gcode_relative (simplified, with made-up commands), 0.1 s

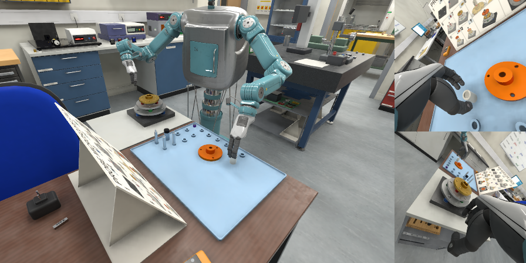R 461 -260 114, 0 1 -100, 53 85 0, 30, tips 16 16 107, 16 78 108, 6 44 74. L 601 464 61, 0 0 -100, -97 -23 0, 43, tips 15 -18 124, 24 -76 126, 6 -76 125. Base. Camera 1172 682 514, -70 -48 -53, -58 81 3

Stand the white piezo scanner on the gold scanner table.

T1 G91 G1 X0.0 Y0.0 Z0.0 A0.0 B0.0 C0.0 S29.8
T2 G91 G1 X0.2 Y0.3 Z-4.3 A0.0 B0.0 C0.0 S43.3
